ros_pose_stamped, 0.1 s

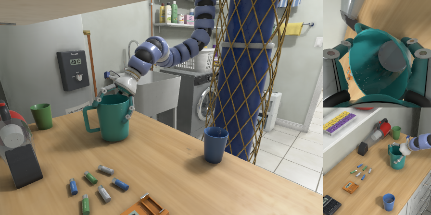R 887 -46 108, 68 -1 -73, -73 -3 -68, 116, tips 0 -64 147, 58 33 147, -60 31 147. Camera 1182 528 362, -65 -67 -36, -72 70 1
pose: {position: {x: 0.8869, y: -0.0458, z: 0.1078}, orientation: {x: -0.668, y: 0.648, z: -0.265, w: 0.252}}
gripper: {position: 0.1158}
thumb: {thumb_x: 0.0000, thumb_y: -0.0637, thumb_z: 0.1474}
index: {index_x: 0.0583, index_y: 0.0327, index_z: 0.1466}
middle: {middle_x: -0.0597, middle_y: 0.0306, middle_z: 0.1466}

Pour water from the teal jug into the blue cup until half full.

pose: {position: {x: 0.8864, y: -0.0475, z: 0.1015}, orientation: {x: -0.668, y: 0.649, z: -0.265, w: 0.251}}
gripper: {position: 0.1013}
thumb: {thumb_x: 0.0000, thumb_y: -0.0406, thumb_z: 0.1475}
index: {index_x: 0.0184, index_y: 0.0126, index_z: 0.1416}
middle: {middle_x: -0.0193, middle_y: 0.0112, middle_z: 0.1420}
